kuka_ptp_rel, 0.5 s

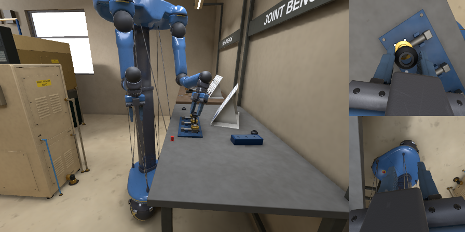R joints 20 -7 118 0 -111 0, 364 -317 148, 0 0 -100, -34 -94 0, 38. L joints -16 7 97 21 -96 -66, 466 21 136, 3 -37 -93, -100 -6 0, 41. Torso joints 842. Base. Camera 1101 -675 424, -73 61 -31, 64 77 0

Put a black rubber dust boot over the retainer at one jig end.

R: PTP_REL {A1 -0.04, A2 -0.09, A3 0.14, A4 -0.01, A5 -0.02, A6 0.03}
L: PTP_REL {A1 -0.04, A2 -0.11, A3 -7.23, A4 -0.10, A5 6.92, A6 -2.55}
L: GRIP(31.1)
